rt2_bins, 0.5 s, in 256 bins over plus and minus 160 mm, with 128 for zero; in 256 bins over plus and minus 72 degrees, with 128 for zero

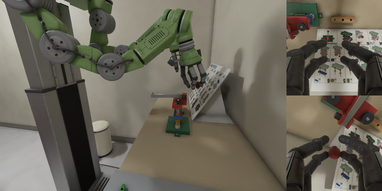R 581 56 214, 23 13 -96, -52 86 0, 16, tips 18 -16 146, 18 16 146, -18 19 147, -18 -19 147. L 516 214 269, 21 1 -98, -1 100 1, 26, tips 18 21 147, 18 -21 147, -18 -21 146, -18 20 147. Base. Camera 543 -552 345, -30 91 -28, 95 29 -6

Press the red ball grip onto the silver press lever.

0 30 132 128 128 128 97 221 128 128 128 128 128 128 128 126 128 128 130 128 128 128 128 128 128 128 201 128 128 128 128 128 128 128 128 128 128 128 128 128 128 128
